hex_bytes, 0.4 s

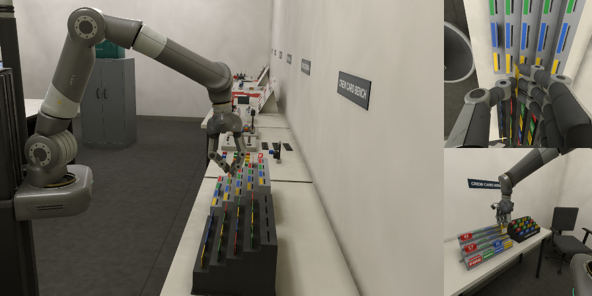R 36 383 1223, 16 99 -2, 98 -16 -8, 0, tips 0 -13 175, 30 8 177, 0 8 178, -30 8 177. Base. Camera 567, 1 26 97, 100 -2 0

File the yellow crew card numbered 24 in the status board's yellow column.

8427C78CF800800800FF8800800800800800800800800800800800800800800800
